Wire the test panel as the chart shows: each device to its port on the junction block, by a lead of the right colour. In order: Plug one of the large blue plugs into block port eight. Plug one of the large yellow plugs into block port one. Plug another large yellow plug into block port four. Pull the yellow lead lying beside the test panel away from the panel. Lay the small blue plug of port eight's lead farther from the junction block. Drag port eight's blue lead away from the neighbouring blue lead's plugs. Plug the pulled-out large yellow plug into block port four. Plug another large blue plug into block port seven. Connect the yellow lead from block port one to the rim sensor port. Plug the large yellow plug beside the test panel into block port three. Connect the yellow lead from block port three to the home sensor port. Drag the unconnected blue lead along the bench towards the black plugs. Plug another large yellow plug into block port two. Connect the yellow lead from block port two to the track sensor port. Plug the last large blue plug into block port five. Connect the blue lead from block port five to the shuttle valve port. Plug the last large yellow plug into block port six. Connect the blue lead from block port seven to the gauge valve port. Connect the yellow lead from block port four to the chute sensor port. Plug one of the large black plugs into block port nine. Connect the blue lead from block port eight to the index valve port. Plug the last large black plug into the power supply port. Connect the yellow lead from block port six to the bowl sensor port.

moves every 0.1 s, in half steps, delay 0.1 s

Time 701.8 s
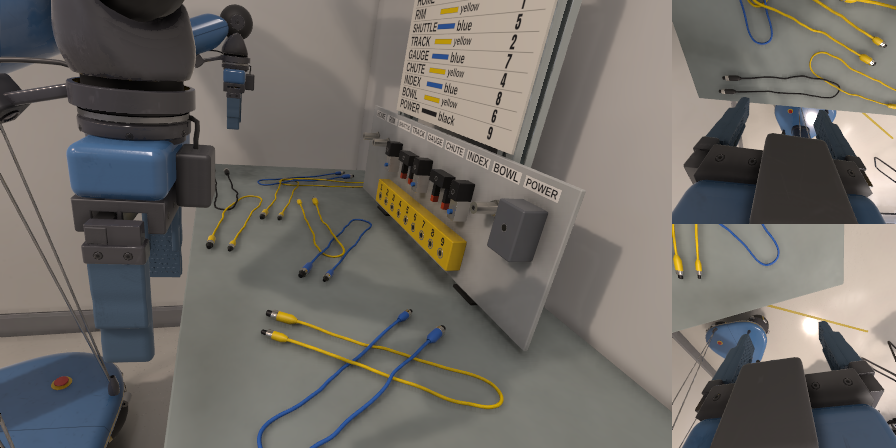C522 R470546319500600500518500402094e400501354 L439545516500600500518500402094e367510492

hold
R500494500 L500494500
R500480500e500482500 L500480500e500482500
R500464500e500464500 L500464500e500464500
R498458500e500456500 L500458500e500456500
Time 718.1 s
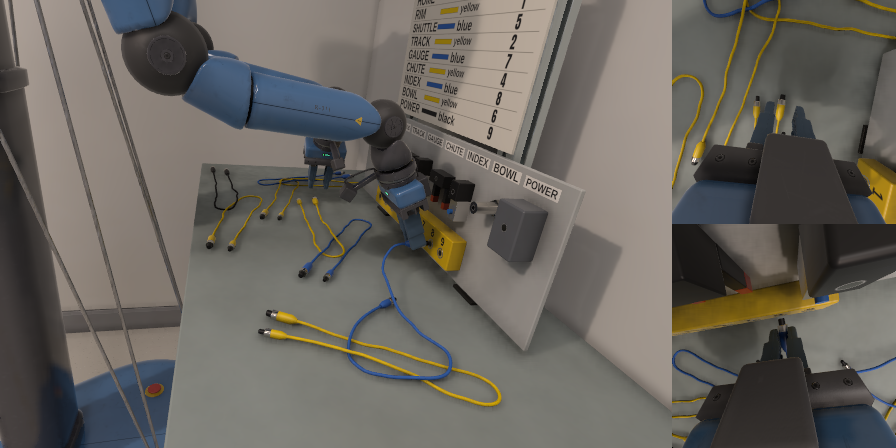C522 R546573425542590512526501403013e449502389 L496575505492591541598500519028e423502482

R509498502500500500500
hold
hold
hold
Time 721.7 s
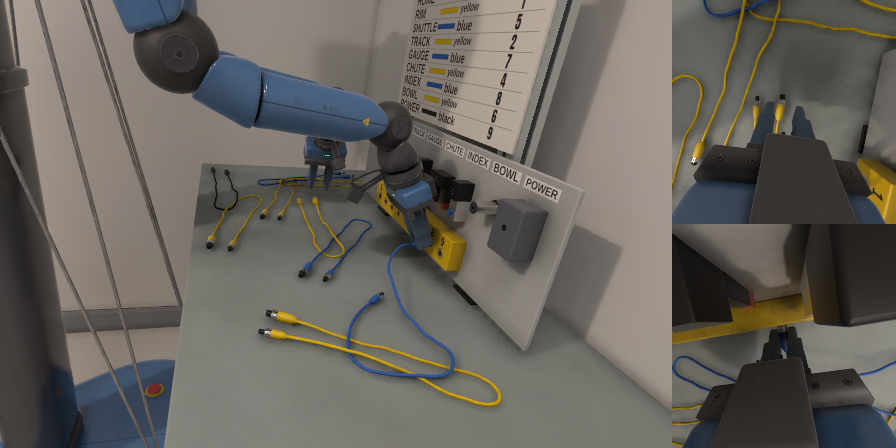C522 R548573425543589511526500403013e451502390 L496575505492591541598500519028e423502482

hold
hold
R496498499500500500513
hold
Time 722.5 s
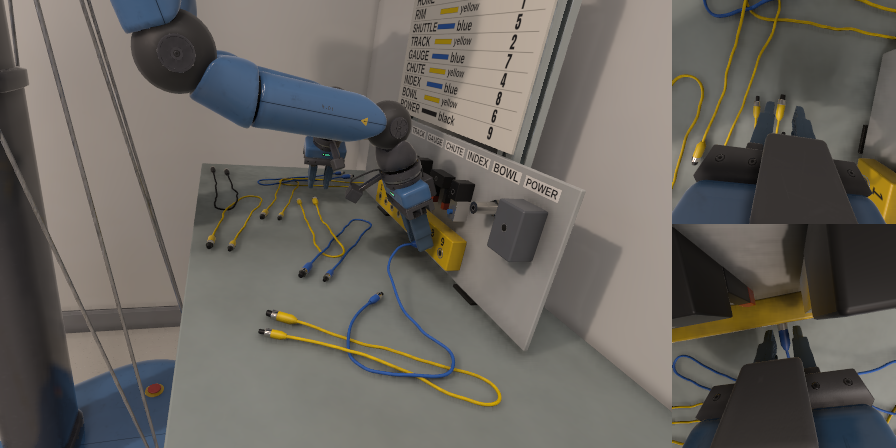C522 R548573425543589511526500403026e450502389 L496575505492591541598500519028e423502482

R500500500 L500502500
R498496500 L498512500
R496488499 L498524499
R489474496 L496540499
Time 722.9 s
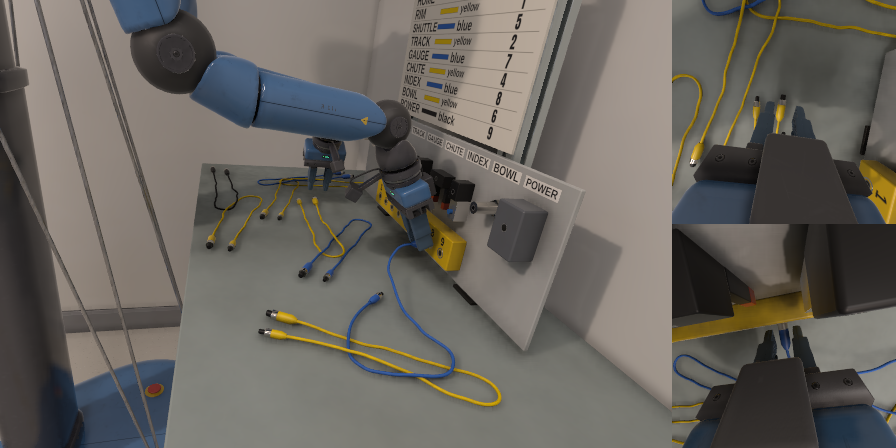C522 R548572425543589511526500403026e450502389 L496577505492591541598500519028e423502482

R482462492500494500500 L498548499
R477468489500484500500 L498536499
R476482485500474500500 L500518498500502498472
R475494481500468500500 L500508500
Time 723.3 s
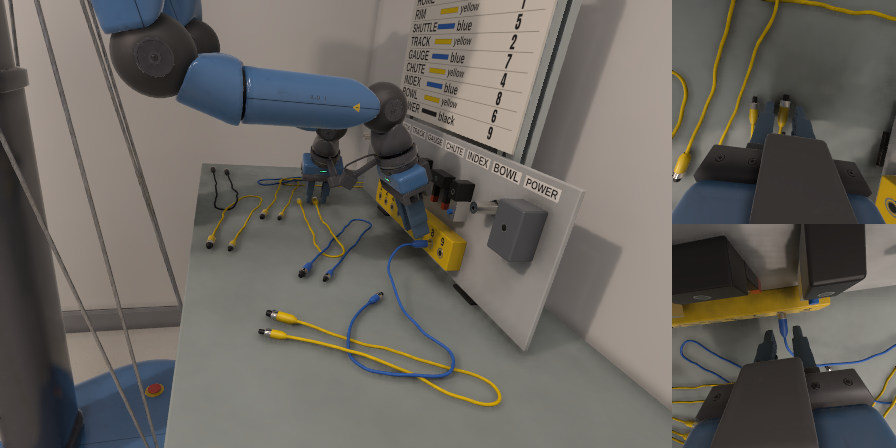C522 R543566423542589516537500407026e444504386 L496586505492591542598500518028e426501482

R475500479500464500500 L498502500500500500500
R475504479500462502500
R475502481500462502500
R475502479500462500500
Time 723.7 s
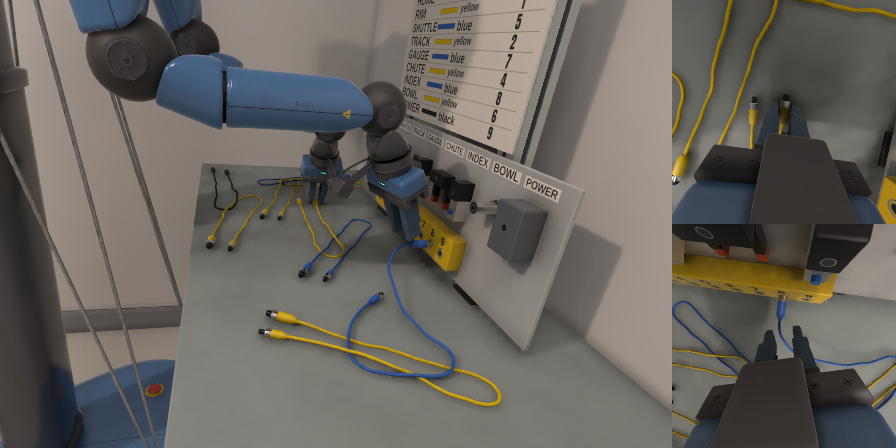C522 R538566419536590526558500419026e440505384 L495586505493591542598500518013e426501482

R475502479500462500500
R473502480500462500500
R473502480500462500500
R472504478498464500500 L500496500
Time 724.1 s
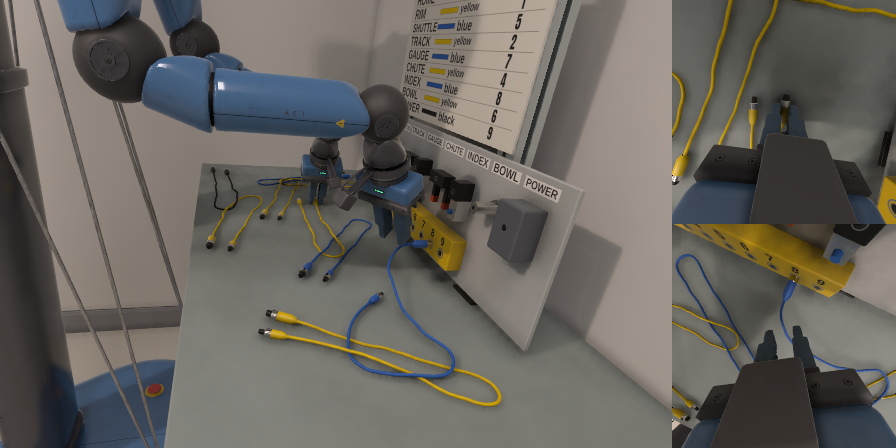C522 R532566414527590535579500439026e438505381 L495586505492591542598500518012e426501482

R472502478498464500500 L500490500
R472502478500462500500 L500474500500502500500
R473502480500462500500 L500460500500506500500
R472504478498462500500 L500458500500514500500
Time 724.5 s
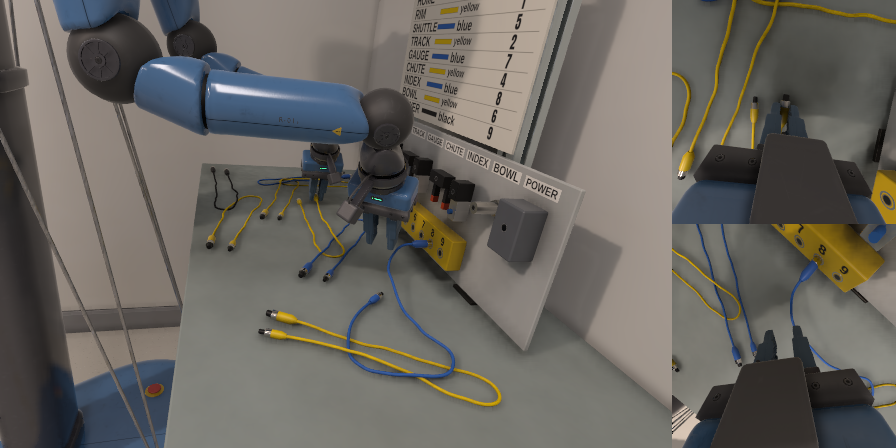C522 R526567409516590541593500464026e437506380 L496582505493591542599500517012e425502482

R472504478498462500500 L502464500500522502500
R470504478500462502500 L508472498502530501500
R470504476500462502500 L512478497502536500500
R472504476498462500500 L513484495500536500500
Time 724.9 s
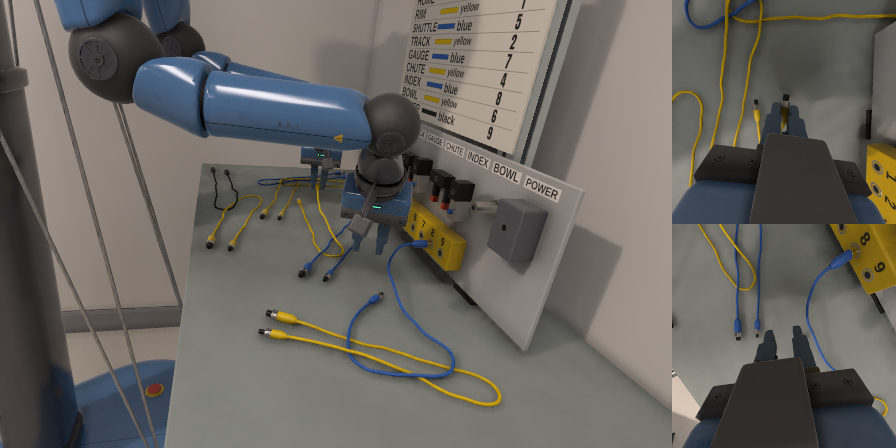C522 R520568404503590544600500492026e438505379 L497575505501590543600500498012e419503482

R472506476498464500500 L517486492500536500500
R470506476500464500500 L521488491500536500500
R470506476500462500500 L520490489500536500500
R472506476498462500500 L522490489500536498500
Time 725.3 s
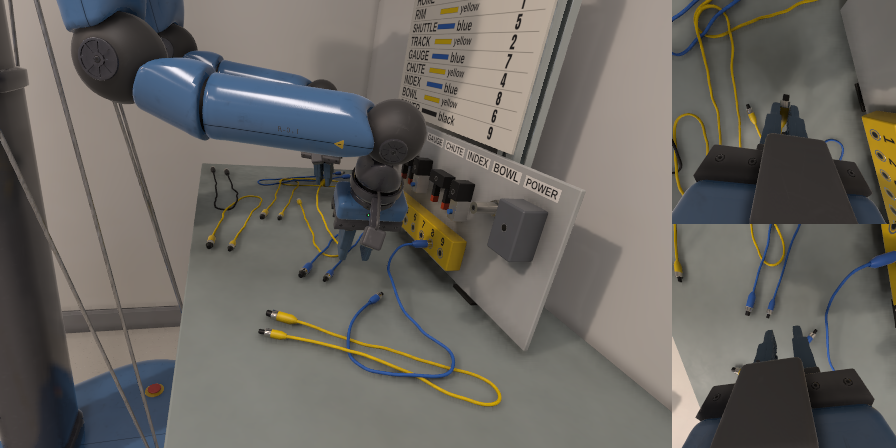C522 R513569399491590543598500520026e439505378 L501572503512590541596500471012e415504482

R471506474498462500500 L522490489500536498500
R471506474500462500500 L522490491500536500500
R472506476500464500500 L522490489500536500500
R471506474498464499500 L522490489502536500500
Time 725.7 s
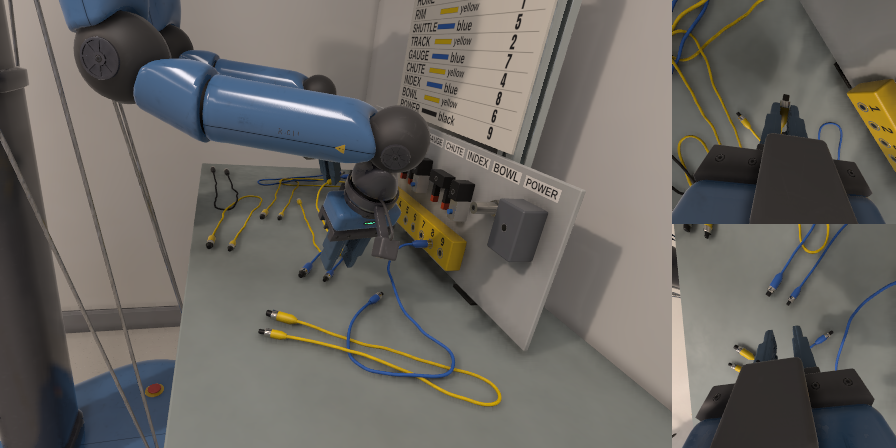C522 R507571393478590537586500551026e441505377 L506570501525590535582500443012e413505482

R471506474498462499500 L522490489502536500500
R472506476500462500500 L524488486500536498500
R474506475500466500500 L522490487500534498500
R474506475500468500500 L522490489500534500500
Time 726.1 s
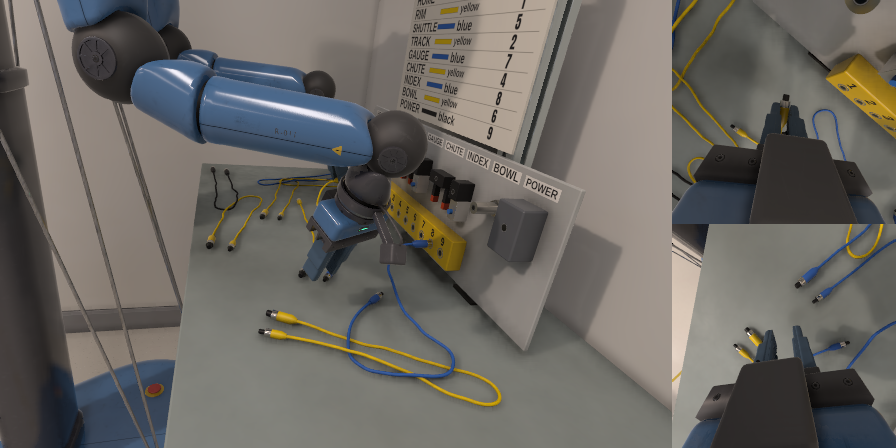C522 R500572387470591529569499573026e440505377 L511568498534590528563500423012e412505483

R474504477500468500500 L520490489500534500500
R477502479498468500500 L518490490500530500500
R477502479498468500500 L518492490500528500500
R477504479500470500500 L521492491500528500500
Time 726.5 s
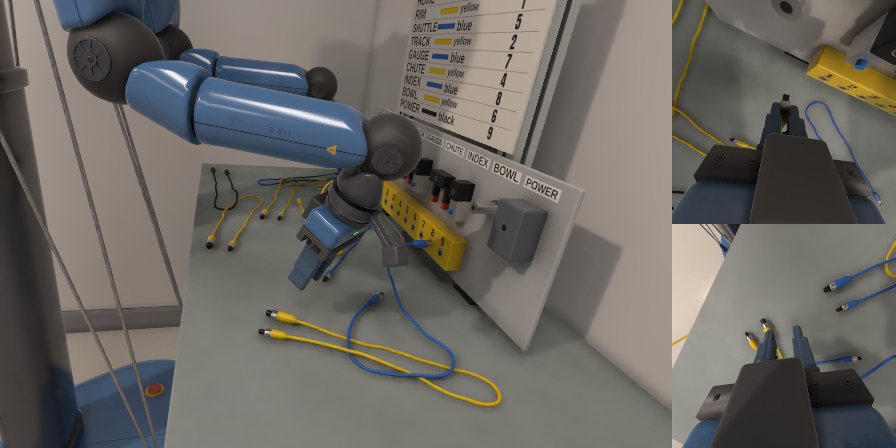C522 R496573382464591522552500586026e439505377 L515566496539590520545500411012e412505483

R479504478500472500500 L519496492500526500500
R483504481500476500500 L519498494500520500500
R487504487500482500500 L522498497500514500500
R490506492500488502500 L518498500498510500500
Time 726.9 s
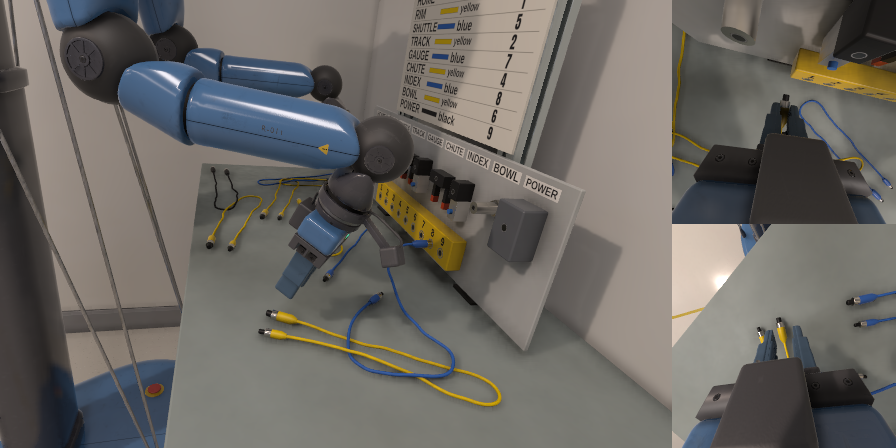C522 R492574378461591515534499594026e437506378 L520565494542590513529500404012e415504483

R495506495498492500500 L513500501498506500500
L509500502
R498500500500500500500 L504500501
L502500500
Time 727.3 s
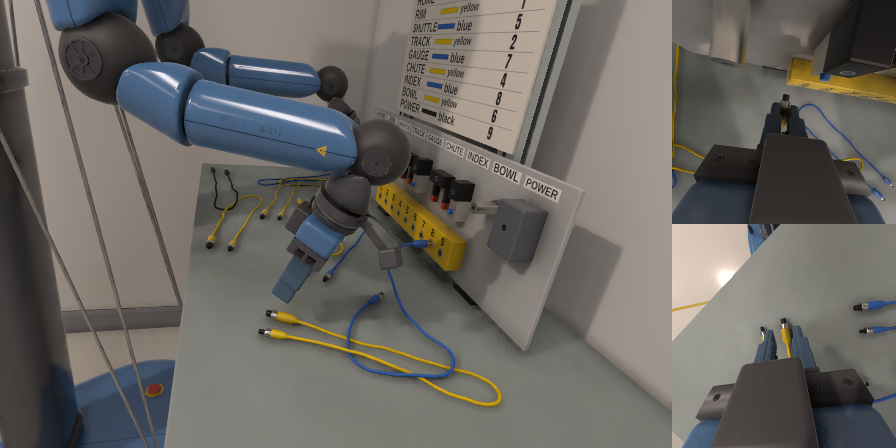C522 R491575377460591512529500596026e436506378 L523565495542590511526500403012e418504484

hold
hold
L500500498
L503506493
L505512487
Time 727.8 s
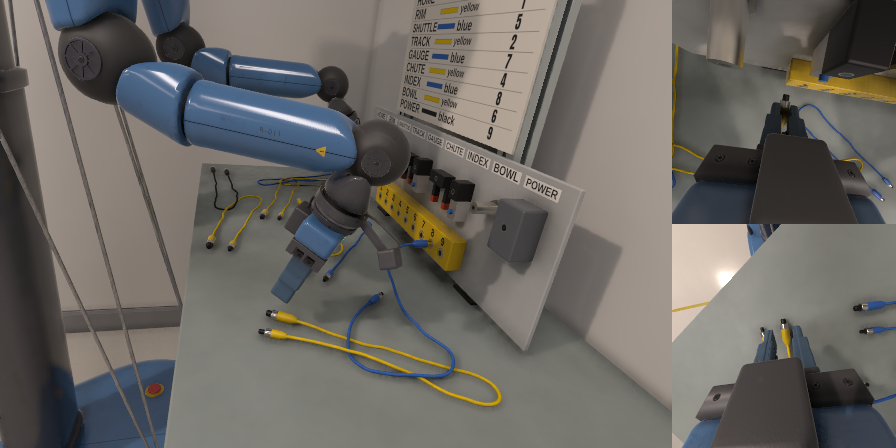C522 R491575377460591512529500596026e436506378 L523566494542590511526500403012e419503484

L509520477
L514526470
L515524478
L514518491
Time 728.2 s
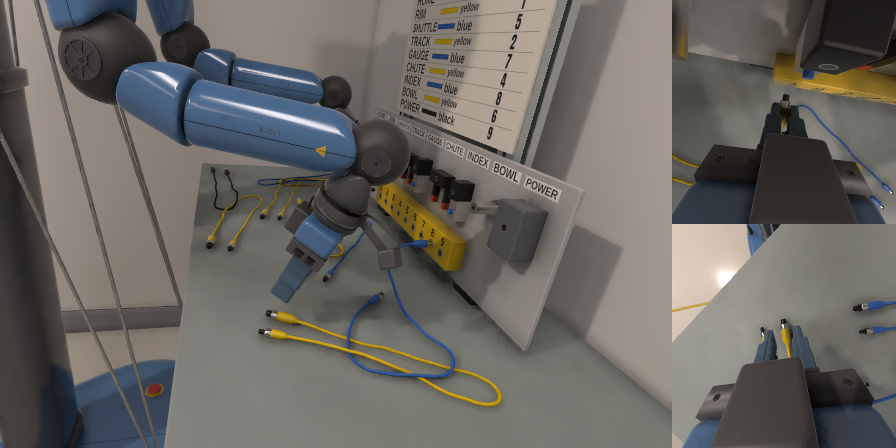C522 R491575377460591512529500596026e436506378 L526571489542590511526500403012e423502483

L514512499
L515506503
L513502505
L513500503
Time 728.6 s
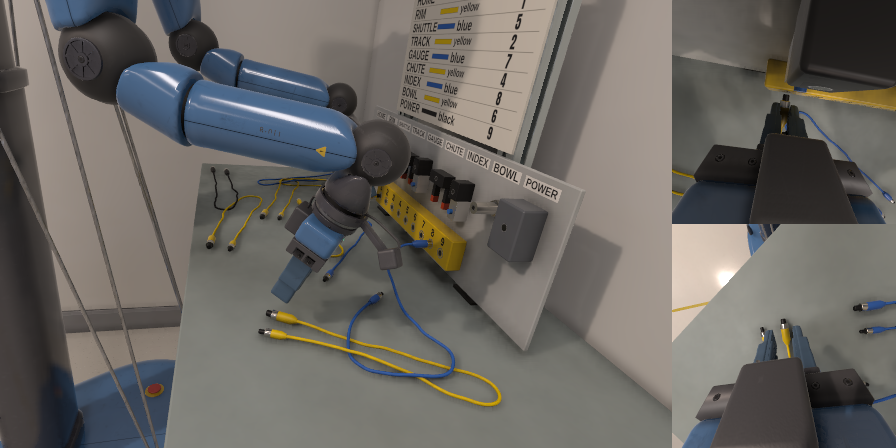C522 R491575377460591512529500596026e436506378 L529573489542590511526500403012e426501483

R500500498 L511500502
L509500502
R502500500 L509500502
hold
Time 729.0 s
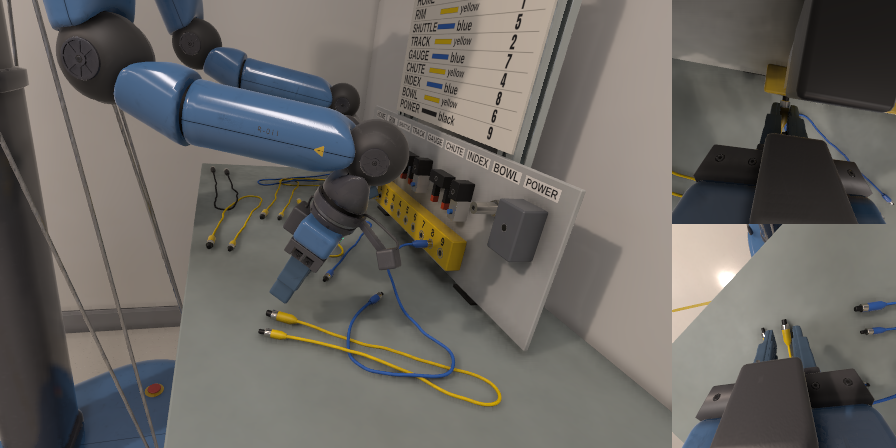C522 R490575377460591512529500596026e436506378 L529573489541590511526500403012e428501483

hold
hold
L511500504
L515500505
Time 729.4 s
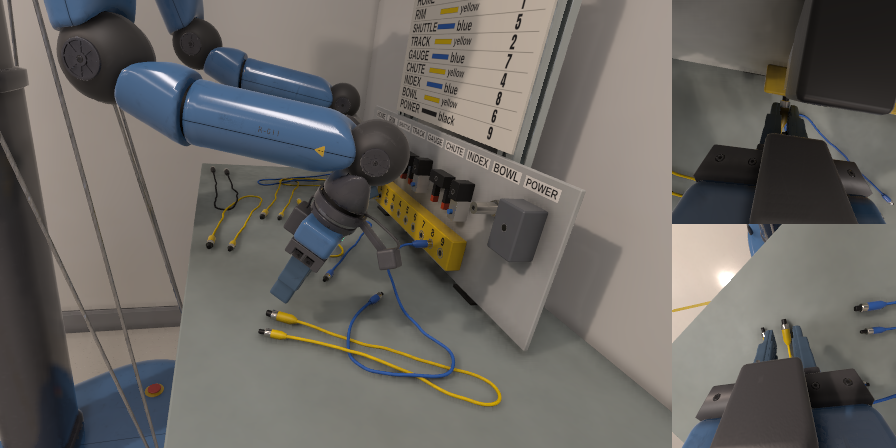C522 R490575377460591512529500596026e436506378 L530573489541590511526500403012e428500483

L522500505
L524500507
L519500504
L507498503
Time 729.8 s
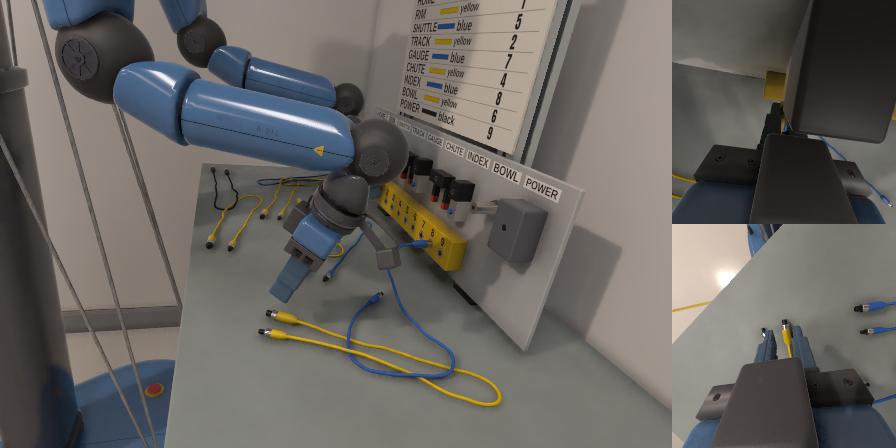C522 R490575377460591512529500596026e436506378 L531573490540591511526500403012e430499483

L502498500
L498498499
L498498499
hold
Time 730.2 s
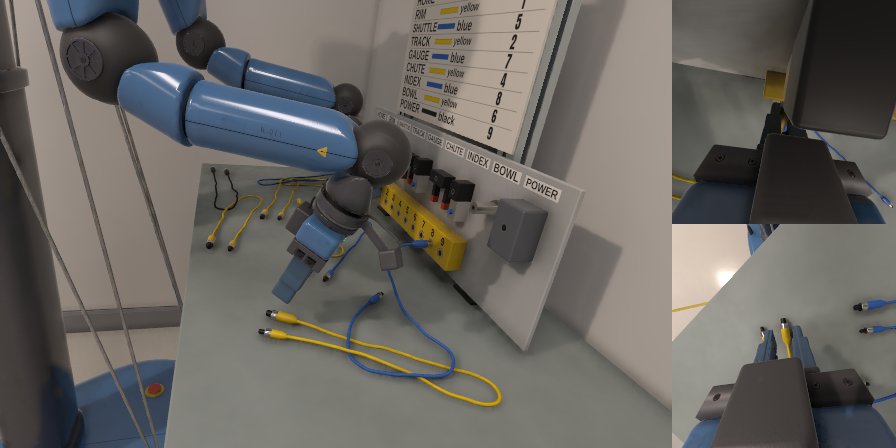C522 R491575377460591512529500596026e436506378 L531573490542590511526500403012e429500483

L498498499
hold
L498498499500500500513
hold
hold
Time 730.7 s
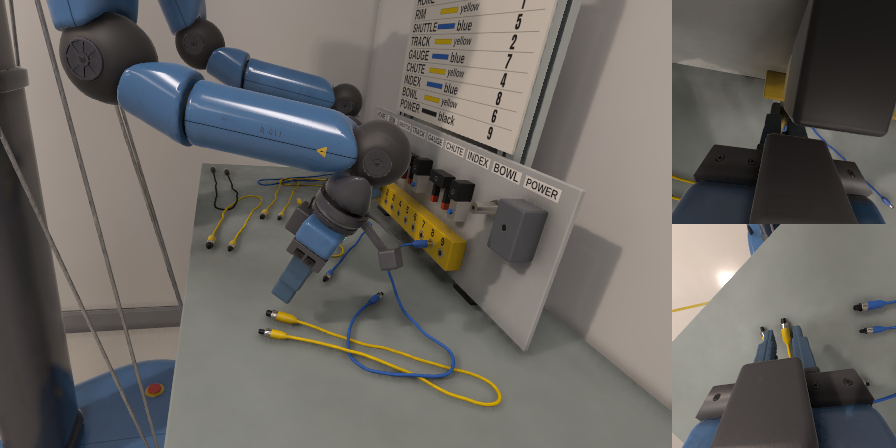C522 R491575377460591512529500596026e436506378 L531573490542590511526500403012e429500483

hold
hold
R501500504 L498496500
R502500508 L496492501
